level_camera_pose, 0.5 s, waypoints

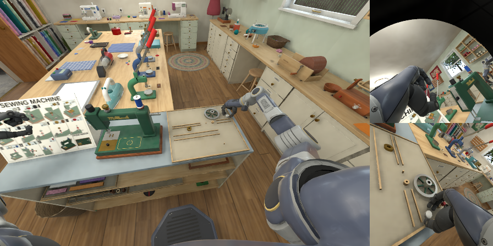R 287 597 576, 0 100 0, -78 0 63, 27, tips 14 26 125, 24 68 126, 6 68 125, -10 40 66, -21 39 59. L -570 352 298, 68 41 61, -29 91 -29, 12, tips 17 -28 106, 17 -66 108, 6 -43 74, -10 -40 66, -21 -39 59. Base. Head -11 50. Camera 624, 0 77 64, 100 0 0
R572649394500600500422500563027t500500500i500500500m500500500r500500500l500500500 L358588325568541561471591471012t500500500i500500500m500500500r500500500l500500500 B500500500 E500500

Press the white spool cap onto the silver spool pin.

R572650394500600500422500563027t501500500r500500499 Lm500499499l500500499
